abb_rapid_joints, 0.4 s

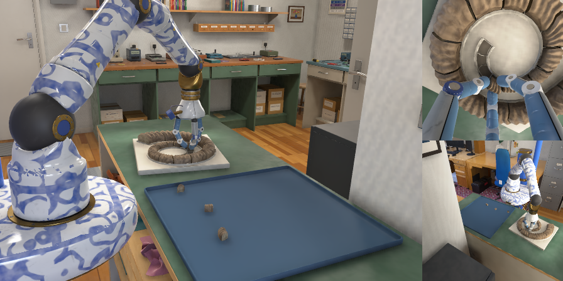R joints -38 43 1 83 0 53 -48, 490 362 41, 0 0 -100, 4 100 0, 16, tips 0 -14 146, 14 8 146, -15 8 146. Torso joints 530. Base. Camera 78 -716 441, 39 86 -32, 91 -41 2
MoveAbsJ [-38.1,43.1,1.5,82.9,-0.5,53.0,-48.3], vmax, fine, tool0;
g_MoveTo 16.0;
Set_thumb [0.0,-14.1,145.8];
Set_index [14.4,8.1,146.3];
Set_middle [-15.3,8.2,146.2];
Set_torso [529.7];
Set_base [0.0,0.0,0.0];

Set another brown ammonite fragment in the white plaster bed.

MoveAbsJ [-39.2,43.7,-0.3,82.8,1.0,52.6,-50.4], vmax, fine, tool0;
g_MoveTo 1.1;
Set_thumb [0.0,-12.7,144.7];
Set_index [6.7,6.3,143.3];
Set_middle [-6.6,6.2,142.5];
Set_torso [530.7];
Set_base [0.1,0.1,0.0];
